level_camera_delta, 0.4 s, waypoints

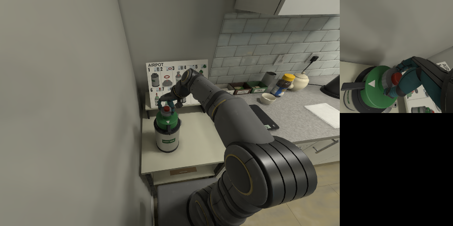R -17 402 419, 1 100 -1, -85 1 52, 51, tips 12 7 105, 18 71 105, 3 72 105. Base. Camera 1480, 0 71 71, 100 0 0

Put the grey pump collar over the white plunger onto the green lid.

R499502502501609500485t502513499i499491499m500493500 B500500500
